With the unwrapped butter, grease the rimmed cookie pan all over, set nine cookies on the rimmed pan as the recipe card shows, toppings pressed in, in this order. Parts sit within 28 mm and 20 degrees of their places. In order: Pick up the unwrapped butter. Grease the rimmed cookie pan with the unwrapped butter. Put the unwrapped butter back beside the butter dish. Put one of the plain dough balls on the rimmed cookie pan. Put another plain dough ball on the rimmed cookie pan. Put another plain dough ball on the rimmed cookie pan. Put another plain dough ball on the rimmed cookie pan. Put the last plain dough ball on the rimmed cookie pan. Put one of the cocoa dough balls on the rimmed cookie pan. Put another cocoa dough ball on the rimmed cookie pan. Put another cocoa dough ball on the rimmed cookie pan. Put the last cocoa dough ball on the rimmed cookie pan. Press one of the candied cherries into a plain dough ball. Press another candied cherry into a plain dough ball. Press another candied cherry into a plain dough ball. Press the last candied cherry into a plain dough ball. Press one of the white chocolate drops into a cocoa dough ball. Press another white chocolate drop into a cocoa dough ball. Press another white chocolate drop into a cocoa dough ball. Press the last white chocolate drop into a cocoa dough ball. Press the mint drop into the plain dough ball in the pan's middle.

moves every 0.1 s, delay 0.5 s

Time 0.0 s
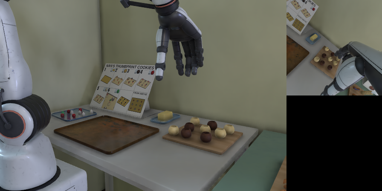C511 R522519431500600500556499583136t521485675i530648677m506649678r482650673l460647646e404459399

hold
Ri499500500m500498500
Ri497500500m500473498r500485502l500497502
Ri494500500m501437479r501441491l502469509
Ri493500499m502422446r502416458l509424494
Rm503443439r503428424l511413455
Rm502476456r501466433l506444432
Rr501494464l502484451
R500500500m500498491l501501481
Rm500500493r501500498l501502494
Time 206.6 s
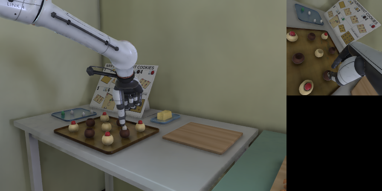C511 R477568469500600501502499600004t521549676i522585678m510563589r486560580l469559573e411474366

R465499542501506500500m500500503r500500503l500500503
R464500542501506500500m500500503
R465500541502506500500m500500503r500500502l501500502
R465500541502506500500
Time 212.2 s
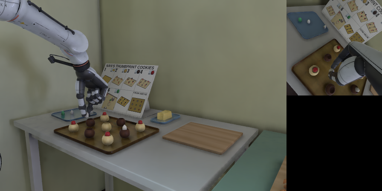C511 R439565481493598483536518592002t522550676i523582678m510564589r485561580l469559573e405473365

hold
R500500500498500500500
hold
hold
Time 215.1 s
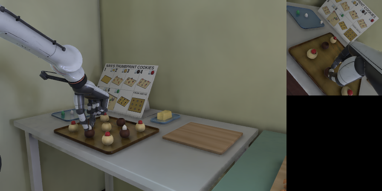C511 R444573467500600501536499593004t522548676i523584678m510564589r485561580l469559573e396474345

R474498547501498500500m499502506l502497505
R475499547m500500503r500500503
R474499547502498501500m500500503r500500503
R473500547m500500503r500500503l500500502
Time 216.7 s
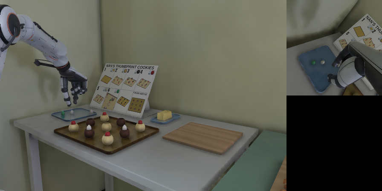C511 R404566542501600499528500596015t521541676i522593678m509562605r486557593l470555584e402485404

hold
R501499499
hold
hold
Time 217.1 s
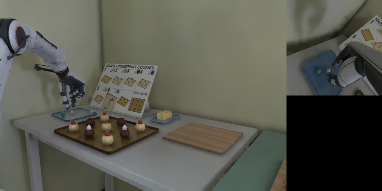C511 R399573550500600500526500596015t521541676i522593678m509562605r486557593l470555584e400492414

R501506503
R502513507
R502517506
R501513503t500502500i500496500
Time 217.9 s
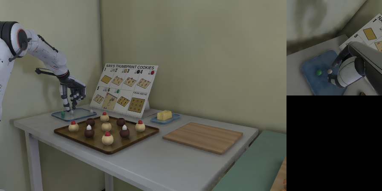C511 R400578552500600500526500596015t521541676i522593678m509562605r486557593l470555584e400494416

Rt500503500i501495500
R500499499t500503500i500496500
Rt499504500i500494500
Rt500501500i500497499
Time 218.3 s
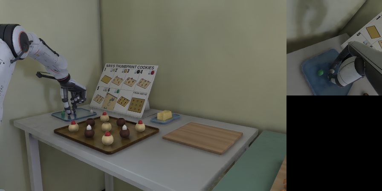C511 R400581553500600501526499596009t522544676i522587678m509562605r486557593l470555584e400495418

R500497499t500505498i501493497m500500497r500500498l501500498
R501488498t501510497i502490496m500499495r500500496l501501496
R503477497t502512497r500500496
R511469491499500500500m500500495r500500496l501501496
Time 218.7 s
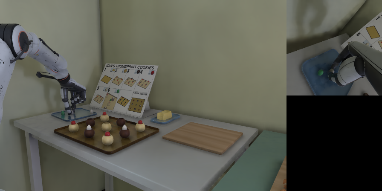C511 R400581553500600501526499596004t522547677i523582678m509562605r486557593l470555584e400495417

R521467484498500500500t501511497i501490497m500500495r500500496l501501497
R533474476497500501500r500501496l501501497
R541484471495500502500t501510497m500500496r500501496l500501497
R544493470495499502500m500500496r500501496l500501497
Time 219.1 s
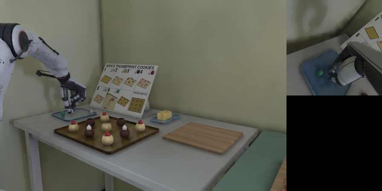C511 R400578553500600501526499596002t521547676i523580678m509561602r486557591l470556582e400495417

R545497470495499501500
R545500469495500501500m500500496r499501496l500501497
R545500468494500501500
R545499469494500501500m500501497r499502498l500501498
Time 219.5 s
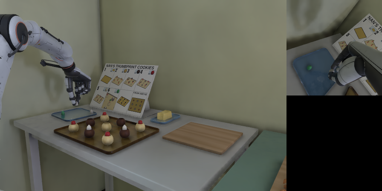C511 R411567545500600498527502596001t521548676i523580678m509561597r486557586l470557578e403490411

R547499470495500501500
R547499470495500501500m500502498r500502499
R545499469495499501500
R545500468495499501500
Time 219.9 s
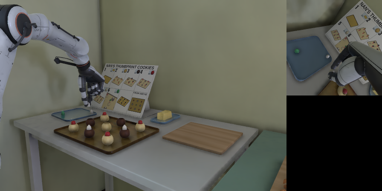C511 R430566532497600491526509596001t521548676i523580678m509562592r486558582l469559574e409486404

R545500468495500501500
R541503471495500501500
R534506476496500501500
R522511484497500500500
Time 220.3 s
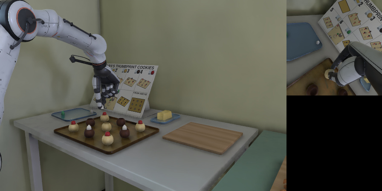C511 R450566519496599484525516595002t521548676i523580678m509564590r486560580l469559573e415484399

R510512492498500500500
R504509496
R501503498499500499500
hold
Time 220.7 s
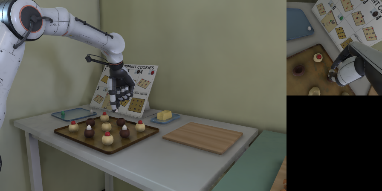C511 R468567506494597478524523594003t521548676i523580678m509564589r486560580l469559573e421483396

hold
hold
hold
hold
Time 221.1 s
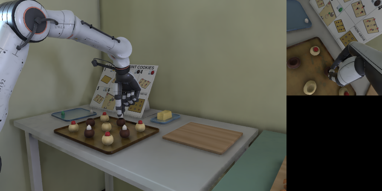C511 R473572503493597476524525594003t521548676i523580678m509564589r486560580l469559573e424484396

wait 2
R499501500
R499504500
R499505499
R500503499
R500501501
R501501503501500500500
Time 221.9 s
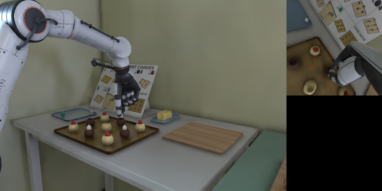C511 R473571503494597475524525594003t521548676i523580678m509564589r486560580l469559573e424484396

R500500500507500498500
R498500495514500496500
R497499491517500496500
R498501491516500496500
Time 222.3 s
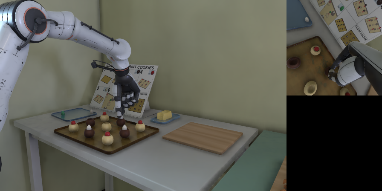C511 R472573503494597475524525594003t521548676i523580678m509564589r486560580l469559573e424484397

R500503493510500497500
R500505496504500499500
hold
R499504499
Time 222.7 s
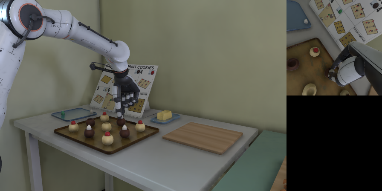C511 R472574504496599485524515596003t521548676i523580678m509564589r486560580l469559573e421482392

hold
hold
R499502499t501505499i501495499
R499501498t501500500i500499500
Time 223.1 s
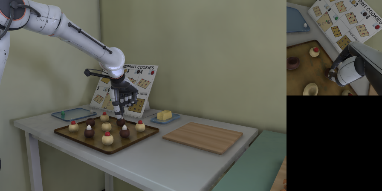C511 R472574502501600501524499597003t521548676i523580678m509564589r486560580l469559573e418478384

R500500499t500499500i500501500
R499498500t500498500i500502500
R497490502t500498500i500502500
R492481507500501500500t500497500i499503500
R482479517500502500500t500493500i498511500m500498504r500499502l501498503
R473485528500503500500t500495500m500499505r500497509l501496505
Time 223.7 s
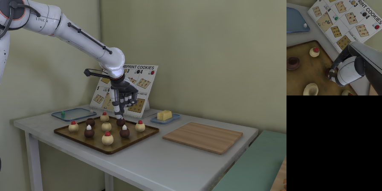C511 R472574502500600501524499597004t521547677i523580679m509564589r486560580l469559573e418478384

R467492535500503500500t500498500i499508500m500498511l501497508
R463496539500503500500m499500507r500499505l500499505
R462498538500503500500r500500503l500500503
R460498539501503500500m500500503r500500503l500500502
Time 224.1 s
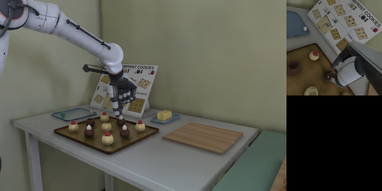C511 R469569505500600501525499597008t521544677i522582678m509564589r486560580l469559573e417478384

R462498539501503500500m500500503l501500502
R464498539501503500500m500500503r500500503l501500502
R466500537501503500500m500500503r500500503l501500503
R466502536501503500500m500500503
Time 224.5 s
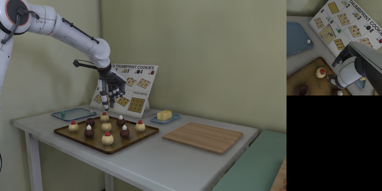C511 R455566521500600500530500595016t521540677i521593678m509562599r486557589l469556580e415480391

R469508532502503500500m500500503
R473513527502503499500
R483516517
R492515507501500500500
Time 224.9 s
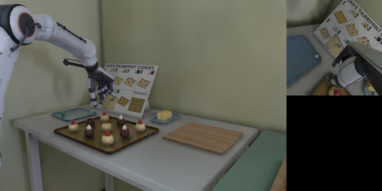C511 R438566538500600499535501594016t521540677i521593678m509562602r486557592l470556583e412485403

R499509501
R500502499
hold
hold
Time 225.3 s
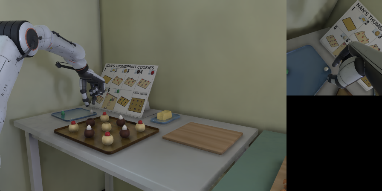C511 R425571551501600500539500592015t521540677i521593678m509561605r486557594l470556585e408494415

hold
hold
hold
R501498498
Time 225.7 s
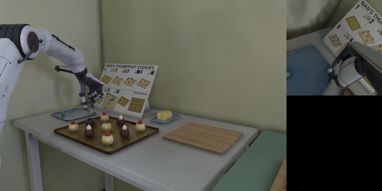C511 R424574553501600500539500592015t521540677i521593678m509561605r486557594l470556585e407496418

hold
R501499499
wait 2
R503504502
R505511506
R504514506
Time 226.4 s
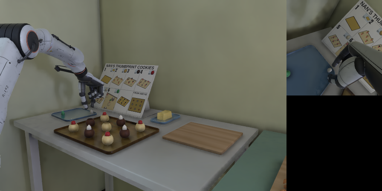C511 R424574553501600500539499592015t521540677i521593678m509561605r486557594l470556585e407495417

R502512503t500503500i500496500
R501506501t500505500i500494500
R501503500i500494500
Rt500504500i501493500
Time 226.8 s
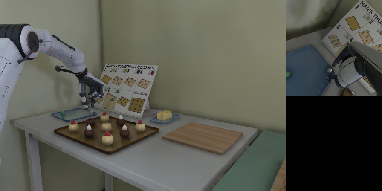C511 R425575553501600501539499592015t521540677i521593678m509561605r486557594l470556585e407496418

Rt500504500i501493500
Rt500504500i501493500
Rt500504500i501493499
Rt500501500i500497499
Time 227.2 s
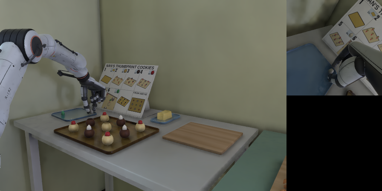C511 R426580556500600500539500592012t521543677i522590678m509561605r486557594l470556585e408499421

Rt501504498i501495498m500500499r500500499l500500499
R500497498t501508497i501492497m500500496r500500496l500500496
R500488498t501511497i502489497m500499495l501500496
R501476496t501511497m500500495r500500496l501501496
